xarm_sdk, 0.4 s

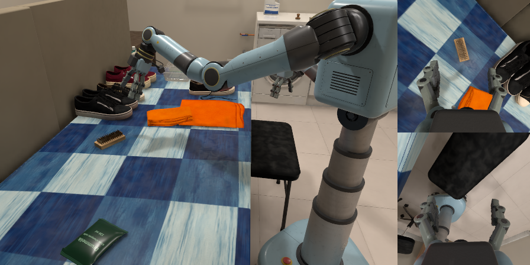R 510 -241 808, -3 0 -100, 0 -100 0, 104. L 644 534 955, 13 49 -86, 99 -8 11, 96. Camera -406 968 1391, 70 -52 -49, -59 -81 1
right.set_servo_cartesian([510.3, -241.0, 808.3, -180.0, 1.9, 0.0])
right.set_gripper_position(850)
left.set_servo_cartesian([644.2, 534.2, 955.0, 173.0, -29.5, 88.8])
left.set_gripper_position(784)

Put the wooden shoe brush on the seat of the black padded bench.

right.set_servo_cartesian([507.7, -241.0, 762.9, -180.1, 2.7, 0.0])
left.set_servo_cartesian([643.8, 534.4, 917.8, 173.0, -29.6, 88.8])
